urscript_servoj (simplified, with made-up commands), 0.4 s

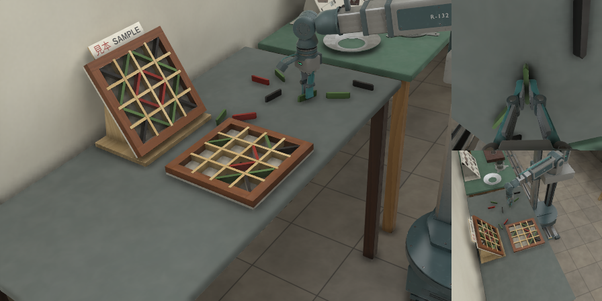R joints 74 80 49 51 0 -80 -52, 198 -530 23, 0 0 -100, -39 -92 0, 7. Torso joints 646. Camera 1592 309 910, -63 -54 -56, -61 79 -9
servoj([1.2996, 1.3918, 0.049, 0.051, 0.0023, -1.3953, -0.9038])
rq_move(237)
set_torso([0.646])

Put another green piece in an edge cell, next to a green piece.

servoj([1.2969, 1.4238, 0.048, 0.049, 0.0023, -1.4271, -0.9010])
rq_move(255)
